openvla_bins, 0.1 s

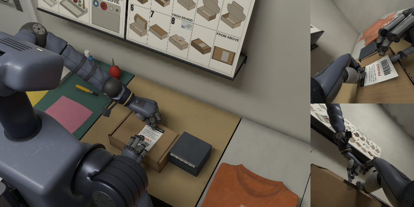R -58 143 1232, 45 -43 78, 14 -83 -54, 27, tips 15 26 124, 23 68 126, 7 68 125, -10 40 66, -21 40 59. L -7 89 1308, 34 70 63, -87 -1 48, 0, tips 8 -47 122, 17 -48 124, 6 -43 74, -10 -41 66, -21 -39 59. Base. Camera 1135, -2 -65 -76

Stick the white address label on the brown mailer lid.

127 129 127 128 128 128 72 128 128 128 128 128 128 128 128 128 128 128 128 128 128 128 128 128 128 128 128 128 0 128 128 128 128 128 128 128 128 128 128 128 128 128 128 128 128 128 128
